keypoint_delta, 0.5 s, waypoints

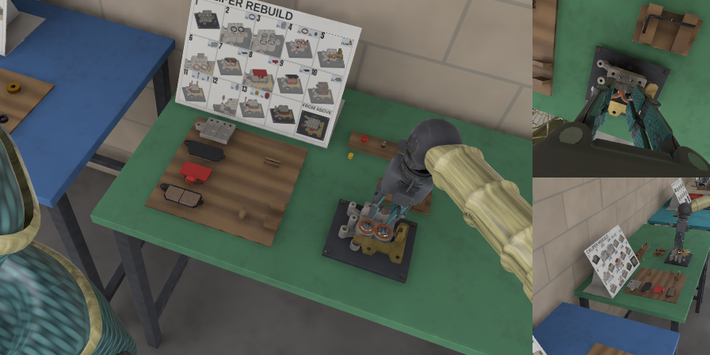R 303 857 609, -10 99 11, 94 13 -32, 29. Base. Camera 971, 5 78 62, 100 -7 0

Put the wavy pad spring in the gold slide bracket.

R501509501507501498493499503 B500500500
